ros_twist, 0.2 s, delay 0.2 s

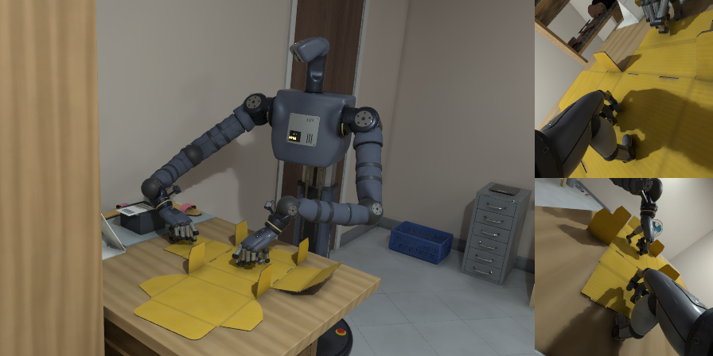R 538 -221 2, 2 19 -98, 7 98 19, 29, tips 16 16 107, 16 77 107, 6 43 75, -10 40 66, -22 39 60. L 548 48 -1, 1 0 -100, -80 60 -1, 29, tips 16 -17 106, 16 -78 107, 6 -43 74, -10 -40 66, -22 -39 59. Base. Camera 1723 668 661, -86 -43 -27, -46 88 7

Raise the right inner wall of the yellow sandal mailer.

right_twist: {linear: {x: 0.002, y: 0.014, z: 0.001}, angular: {x: 0.00, y: 0.00, z: 0.00}}
right_gripper: {position: 0.030}
right_thumb: {thumb_x: 0.000, thumb_y: 0.000, thumb_z: 0.000}
right_index: {index_x: 0.000, index_y: 0.000, index_z: 0.000}
right_middle: {middle_x: 0.000, middle_y: 0.000, middle_z: 0.000}
right_ring: {ring_x: 0.000, ring_y: 0.000, ring_z: 0.000}
right_little: {little_x: 0.000, little_y: 0.000, little_z: 0.000}
left_twist: {linear: {x: 0.000, y: 0.000, z: 0.000}, angular: {x: 0.00, y: 0.00, z: 0.00}}
left_gripper: {position: 0.030}
left_thumb: {thumb_x: 0.000, thumb_y: 0.000, thumb_z: 0.000}
left_index: {index_x: 0.000, index_y: 0.000, index_z: 0.000}
left_middle: {middle_x: 0.000, middle_y: 0.000, middle_z: 0.000}
left_ring: {ring_x: 0.000, ring_y: 0.000, ring_z: 0.000}
left_little: {little_x: 0.000, little_y: 0.000, little_z: 0.000}
cmd_vel: {linear: {x: 0.000, y: 0.000}, angular: {z: 0.00}}
